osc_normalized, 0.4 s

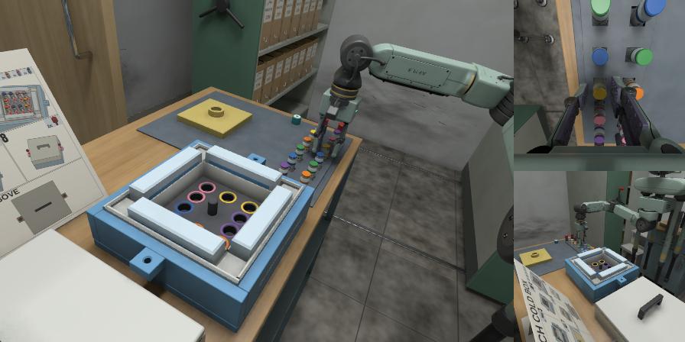R 608 -286 852, 0 0 -100, 100 0 0, 37. Base. Camera 488 452 1260, 31 -75 -58, -87 -47 13

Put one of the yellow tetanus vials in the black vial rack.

[0.002, -0.002, -0.014, 0.000, 0.000, 0.000, 0.76, 0.000, 0.000, 0.000]
